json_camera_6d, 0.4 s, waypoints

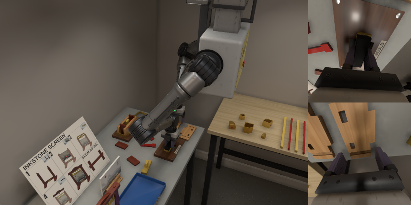R 148 112 1839, 0 84 54, -93 -20 31, 78. L 93 242 1628, 0 85 53, 90 23 -36, 27. Base. Camera 1114, 0 -85 -53
{"right": {"position": [0.148, 0.112, 1.839], "rotation": [-0.366, 0.500, -0.785, -0.931, -0.195, 0.310], "gripper": 0.078}, "left": {"position": [0.093, 0.242, 1.628], "rotation": [0.428, -0.481, 0.765, 0.904, 0.231, -0.361], "gripper": 0.027}, "base": [0.000, 0.000, 0.000]}

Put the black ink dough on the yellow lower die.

{"right": {"position": [0.148, 0.132, 1.850], "rotation": [-0.366, 0.494, -0.789, -0.931, -0.200, 0.306], "gripper": 0.078}, "left": {"position": [0.093, 0.243, 1.628], "rotation": [0.428, -0.479, 0.766, 0.904, 0.231, -0.361], "gripper": 0.039}, "base": [0.000, 0.000, 0.000]}
